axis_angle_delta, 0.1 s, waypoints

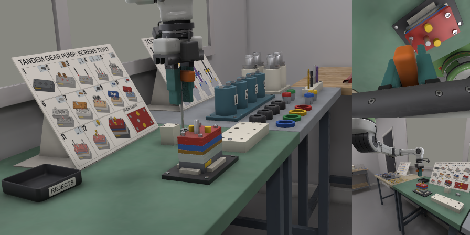R 689 -201 1009, 0 0 -100, -73 -69 0, 21. Base. Camera 612 724 1169, 10 -97 -21, -99 -8 -6

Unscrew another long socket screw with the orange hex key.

position: 0.0 0.0 -1.1; rotation: -0.10 0.01 0.99 0.4; gripper: 0.0
base: 0.0 0.0 0.0
